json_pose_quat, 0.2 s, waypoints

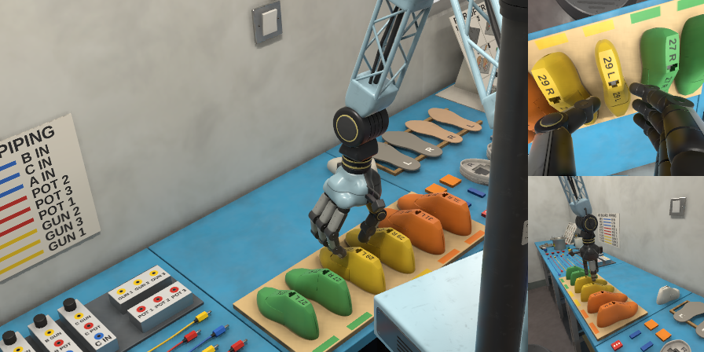R 552 51 100, 4 11 -99, 5 99 12, 54, tips 0 -39 176, 30 30 178, 0 39 178, -30 44 178. Camera -557 700 1067, 78 -33 -53, -44 -89 -9
{"arm": {"position": [0.552, 0.051, 0.100], "rotation": [0.018, 0.028, 0.998, 0.058], "gripper": 0.054, "thumb": [0.000, -0.039, 0.176], "index": [0.030, 0.030, 0.178], "middle": [0.000, 0.039, 0.178], "ring": [-0.030, 0.044, 0.178]}}

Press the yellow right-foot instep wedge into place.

{"arm": {"position": [0.553, 0.050, 0.135], "rotation": [0.016, 0.022, 0.998, 0.055], "thumb": [0.000, -0.039, 0.175], "index": [0.030, 0.031, 0.179]}}
